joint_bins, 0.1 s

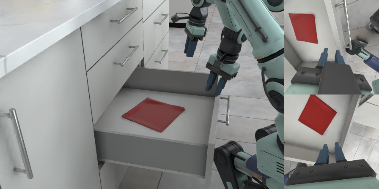R joints -33 56 -29 45 7 65 123, 538 13 606, 13 13 -98, 94 -34 8, 23. L joints -8 20 20 129 -71 46 10, 290 91 562, 20 15 -97, -93 -29 -23, 27. Torso joints 32. Camera -431 761 1075, 77 -41 -48, -49 -87 -3

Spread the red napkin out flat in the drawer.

127 134 127 126 131 123 141 62 145 122 128 126 142 120 79 72 128
